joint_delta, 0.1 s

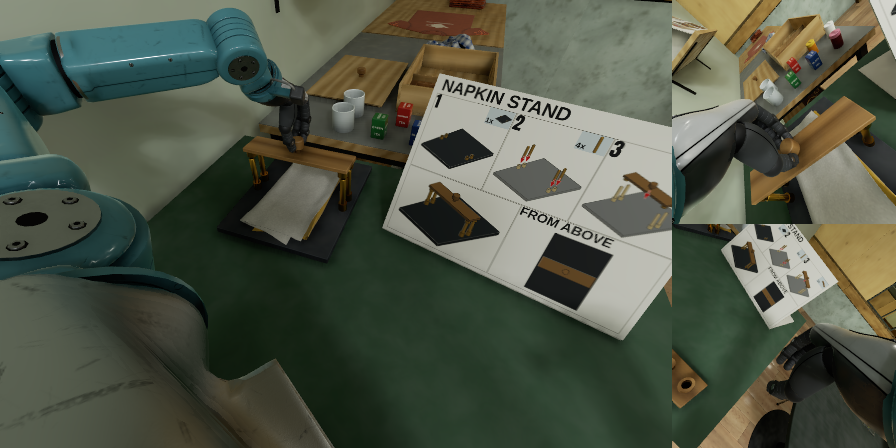R joints 51 46 -16 124 69 -96 8, 475 -228 167, 1 0 -100, 76 65 0, 30, tips 15 25 124, 21 69 126, 4 70 125. L joints 85 102 -73 115 66 -64 52, 434 542 147, 1 -1 -100, -85 -52 0, 17, tips 14 -30 123, 21 -65 125, 4 -61 125. Torso joints 227. Base. Head 51 46. Camera 152 63 482, 43 55 -72, 78 -62 0

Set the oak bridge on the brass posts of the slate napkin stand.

R499500500500500500500501t500500500m500500500 L499503488503494511507485t501486496i500510497m501504499 B500500500 E499500
